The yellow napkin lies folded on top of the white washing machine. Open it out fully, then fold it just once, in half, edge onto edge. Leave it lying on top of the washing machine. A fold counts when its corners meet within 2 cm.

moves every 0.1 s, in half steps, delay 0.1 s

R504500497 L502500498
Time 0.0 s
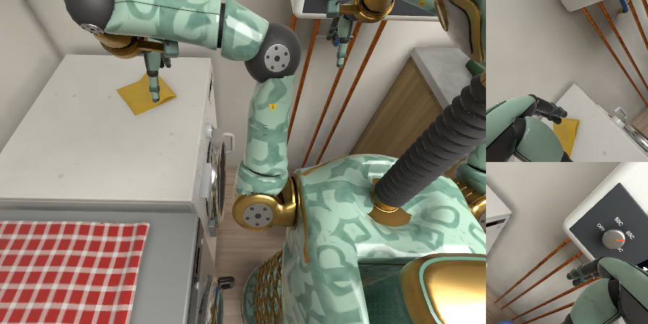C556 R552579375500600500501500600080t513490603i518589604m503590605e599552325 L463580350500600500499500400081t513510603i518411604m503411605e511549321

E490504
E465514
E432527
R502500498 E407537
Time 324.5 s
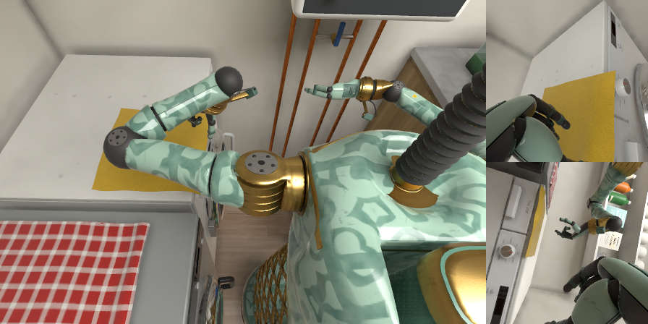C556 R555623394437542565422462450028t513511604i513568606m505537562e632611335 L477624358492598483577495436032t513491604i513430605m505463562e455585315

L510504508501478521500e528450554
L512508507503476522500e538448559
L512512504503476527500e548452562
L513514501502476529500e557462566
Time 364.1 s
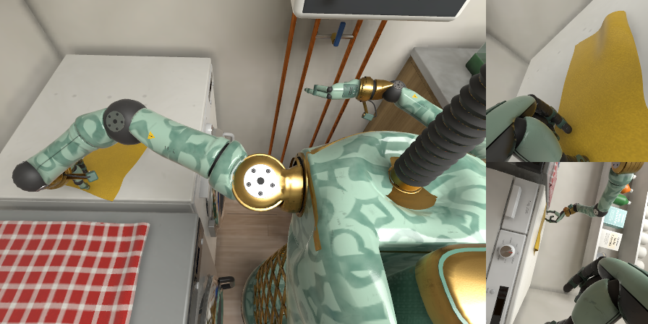C556 R555623394437542565422462450028t513511604i513568606m505537562e632611335 L403644331500600501539501408021t513484604i513438605m505463562e457578318

hold
hold
hold
L507476503t500504500i500496500
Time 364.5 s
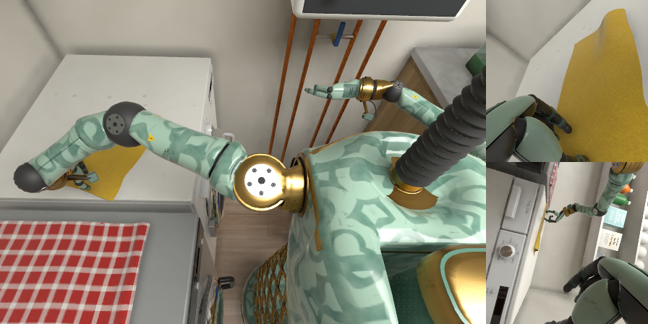C556 R555623394437542565422462450028t513511604i513568606m505537562e632611335 L403644331500600501539501408021t513484604i513438605m505463562e457578318

L513452513498504501500t499510500i500490500
L528452536498516504500t500508500i500492500
L546466560497526507500i500496500
L558478574498532508500
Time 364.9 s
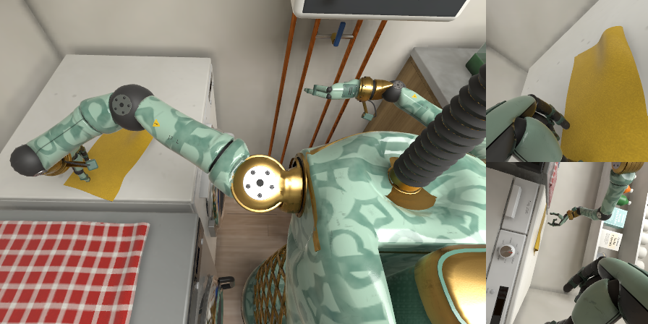C556 R555623394437542565422462450028t513511604i513568606m505537562e632611335 L408636339497600499529500404033t513492604i513429605m505463562e462571325

L562484581498534508500
L561490582498534508500
L558496582500534507500
L557502580501536504500
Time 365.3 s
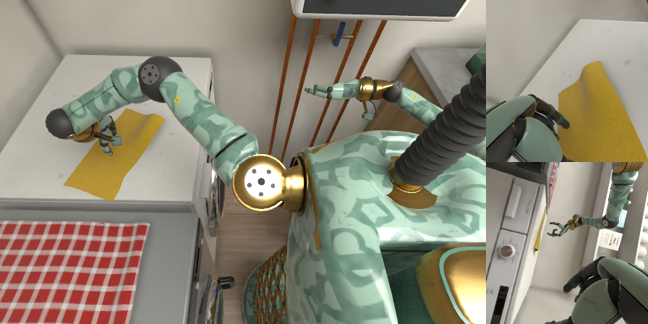C556 R555623394437542565422462450028t513511604i513568606m505537562e632611335 L420633358490600500504500400033t513492604i513429605m505463562e472568335

L556508578501536504500
L556508578501536504500
L552508573502532503500
L534504545502520503500
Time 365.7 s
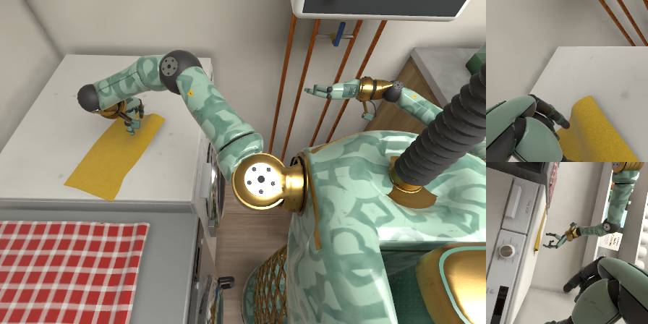C556 R555623394437542565422462450028t513511604i513568606m505537562e632611334 L432635375487599502477499403033t513492604i513429605m505463562e478571341

L513500513
hold
L501498494502500499500
hold
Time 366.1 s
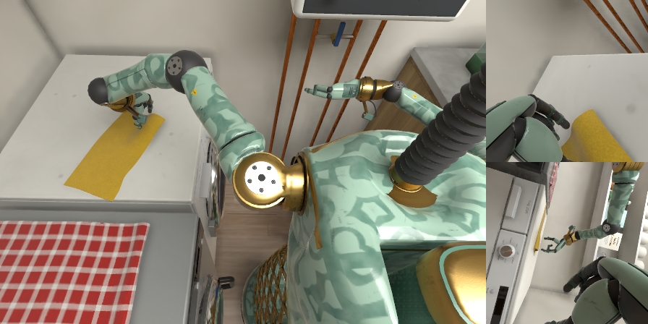C556 R555623394437542565422462450028t513511604i513568606m505537562e632611334 L433636377487599504474500403033t513492604i513429605m505463562e478571341

L502502496
L503512498
L503522498
L501520497
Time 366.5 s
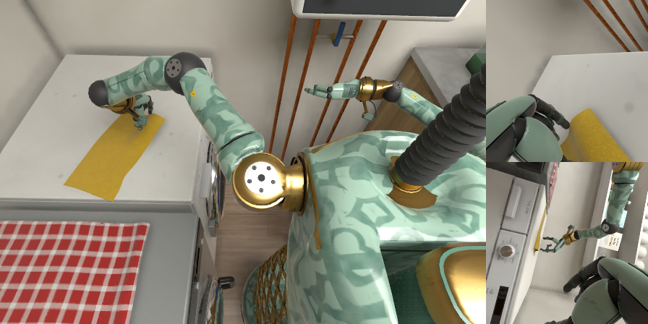C556 R555623394437542565422462450028t513511604i513568606m505537562e632611334 L433638377487599504474500403033t513492604i513429605m505463562e478573341

L498514497
L496512498
L497512499
L499512498
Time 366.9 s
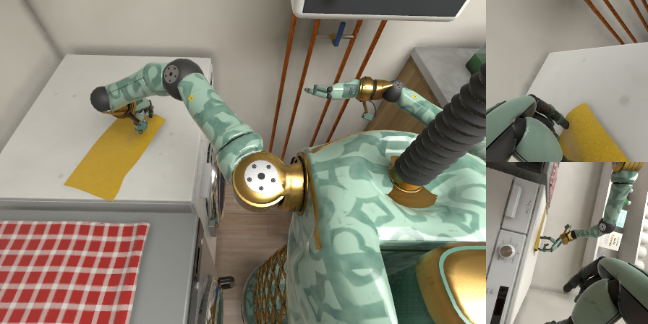C556 R555623394437542565422462450028t513511604i513568606m505537562e632611334 L432642377487599504474500403033t513492604i513429605m505463562e476575341

L501512497
L501510497
L501510497
hold
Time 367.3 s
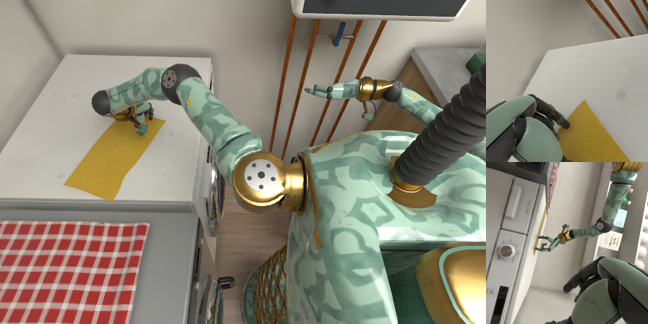C556 R555623394437542565422462450028t513511604i513568606m505537562e632611334 L431644378487599504474500403033t513492604i513429605m505463562e475577341

hold
L502502499
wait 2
L506502506t500499500
L509502513
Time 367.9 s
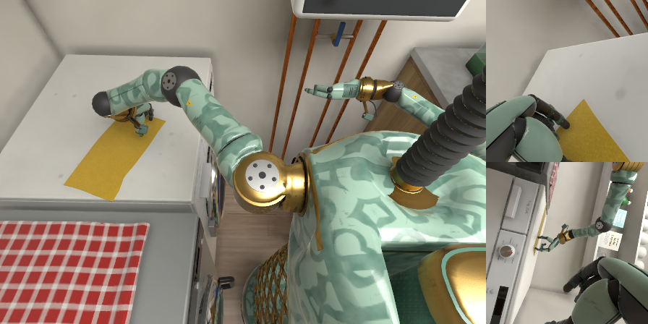C556 R555623394437542565422462450028t513511604i513568606m505537562e632611335 L431644378487599504474500403034t513492604i513430605m505463562e475578341

L512502523
L515502531
L517502534
L519502533i501499500
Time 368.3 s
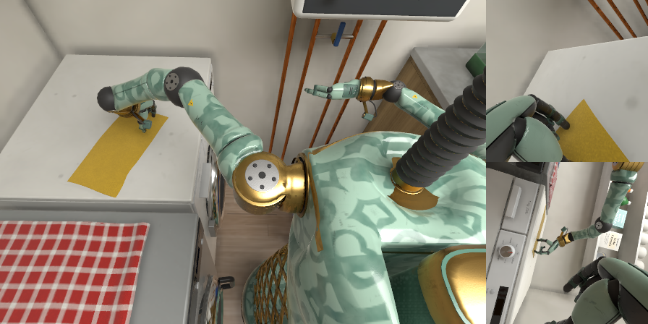C556 R555623394437542565422462450028t513511604i513568606m505537562e632611335 L433644383487599504474500403033t513492604i512430605m505463562e477580342

L515502526
L511502517i501498500
L507502507
hold
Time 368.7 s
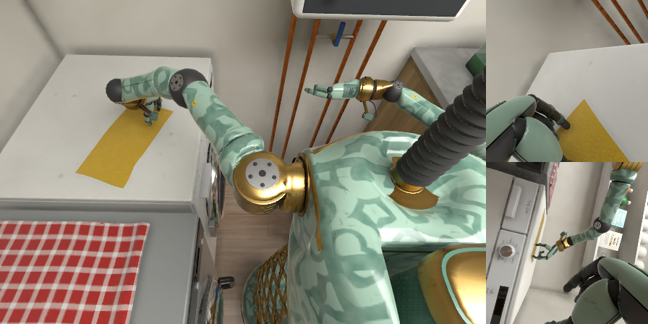C556 R555623394437542565422462450028t513511604i513568606m505537562e632611335 L436644389487599504474500403033t513492604i513430605m505463562e478581343

Li500498500
hold
L503498498t500499501
L503474493
L501446487500496500500t500499500
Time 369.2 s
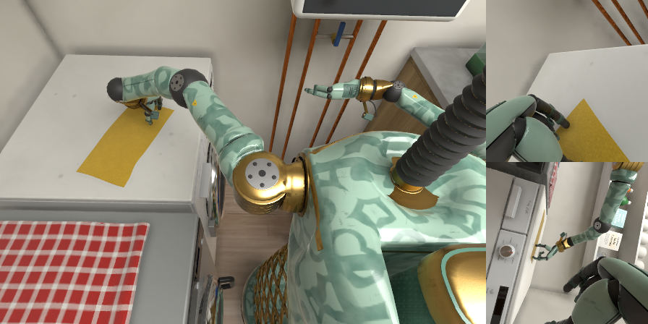C556 R555623394437542565422462450028t513511604i513568606m505537562e632611335 L436643389487599504474500403033t513492605i513429605m505463562e478579343

L497436466499484498500i500501500
L492438443499474496500t500501499
L488442427499468496500t500501500
L484446420499464496500
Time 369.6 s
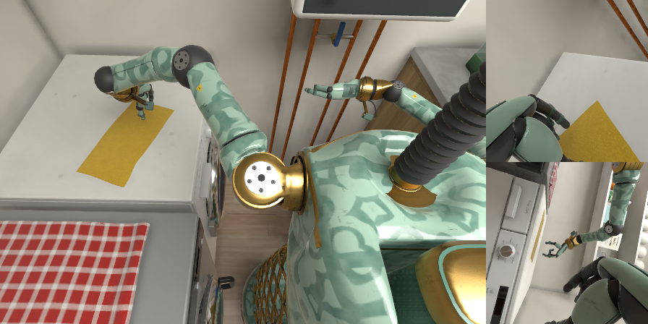C556 R555623394437542565422462450028t513511604i513568606m505537562e632611334 L434629379489599502491501400033t513492604i513429605m505463562e482566342

L482450417498462494500
L482452417498462494500
L479460416498464494500
L477470413499464496500
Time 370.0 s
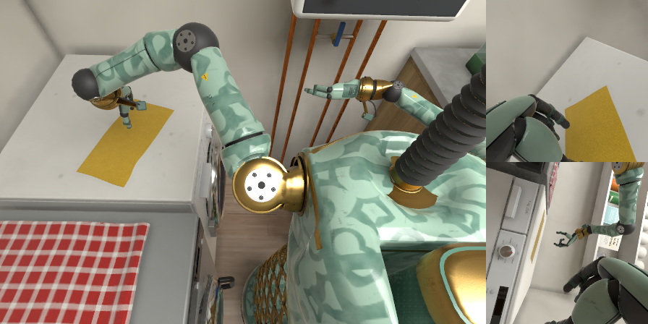C556 R555623394437542565422462450028t513511604i513568606m505537562e632611335 L429619361493600499519500402033t513492605i513429605m505463562e484556338

L476478411502462496500
L477482410502462496500
L476484408499462496500
L474486409499462496500
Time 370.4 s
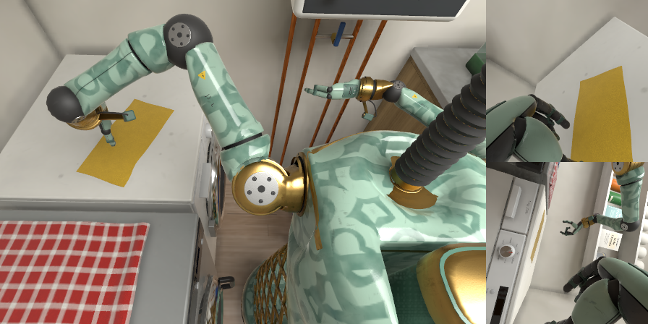C556 R555623394437542565422462450028t513511604i513568606m505537562e632611335 L424615342497600500546501411033t513492605i513429605m505463562e481552333

L473486410501462497500
L474486409501462497500
L474486409501462497500
L477486417501466497500
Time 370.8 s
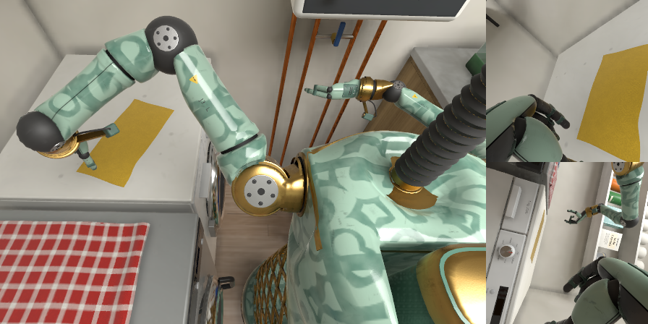C556 R555623394437542565422462450028t513511604i513568606m505537562e632611335 L418612323500600501569501428033t513492605i513429605m505463562e476551327

L487492447499478498500
L497496481
hold
hold
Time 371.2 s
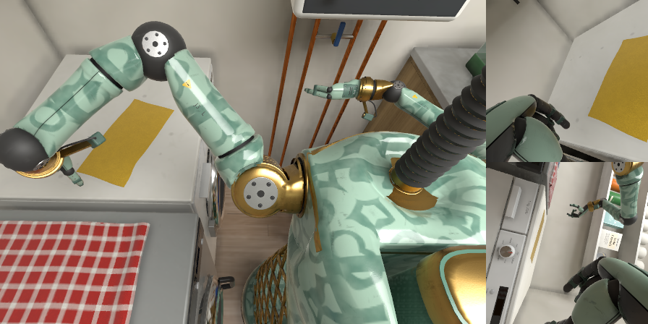C556 R555623394437542565422462450028t513511604i513568606m505537562e632611335 L416611316500600500576500435033t513492605i513429605m505463562e475551326

hold
hold
L499500496
hold
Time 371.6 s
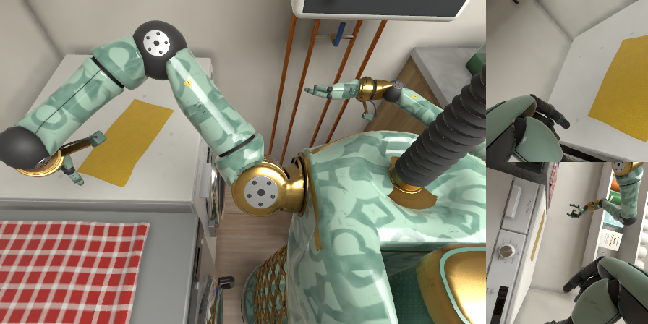C556 R555623394437542565422462450028t513511604i513568606m505537562e632611335 L416611316500600500576500434033t513492605i513429605m505463562e474551326

hold
hold
hold
hold
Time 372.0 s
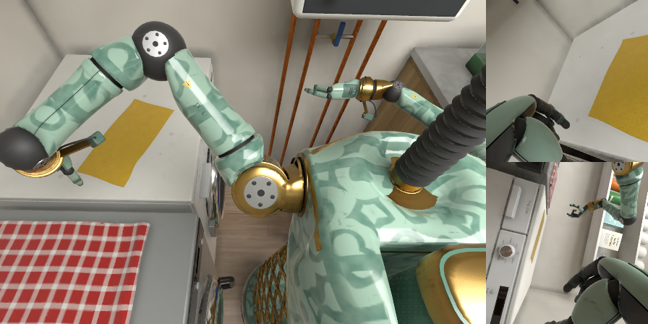C556 R555623394437542565422462450028t513511604i513568606m505537562e632611335 L416611316500600500576500434033t513492605i513429605m505463562e474551326

hold
hold
hold
hold
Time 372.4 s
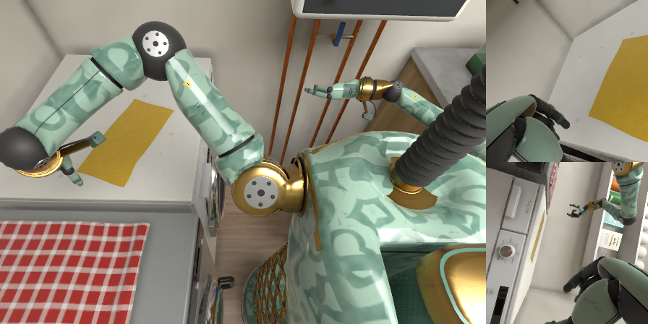C556 R555623394437542565422462450028t513511604i513568606m505537562e632611335 L416611316500600500576500434033t513492605i513429605m505463562e474551326

done
